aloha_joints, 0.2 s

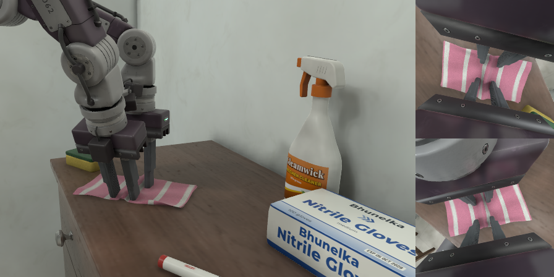R joints -4 40 112 48 18 -87, 477 -98 867, 24 25 -94, 73 -69 0, 29. L joints -27 68 46 0 65 -106, 523 -52 864, 0 -1 -100, -73 69 0, 29. Torso joints 657. Camera 295 -736 1149, 47 84 -26, 88 -48 3
[-0.474, 1.191, 0.806, 0.006, 1.142, -1.856, 0.26, -0.070, 0.704, 1.958, 0.837, 0.318, -1.525, 0.26, 0.657]

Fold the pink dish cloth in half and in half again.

[-0.472, 1.186, 0.829, 0.006, 1.125, -1.858, 0.17, -0.075, 0.708, 1.962, 0.854, 0.311, -1.538, 0.17, 0.656]
